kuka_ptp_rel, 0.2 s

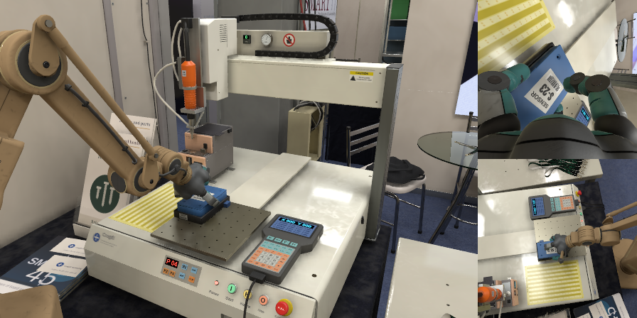R joints -37 36 145 7 41 50, 556 414 101, 55 51 -66, 83 -40 38, 68, tips 0 -54 119, 18 11 112, -51 29 119. Torso joints 178. Camera 324 -603 595, 30 88 -36, 95 -33 -1

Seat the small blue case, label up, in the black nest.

PTP_REL {A1 0.12, A2 0.12, A3 0.42, A4 0.33, A5 -0.25, A6 -0.23}
GRIP(53.2)
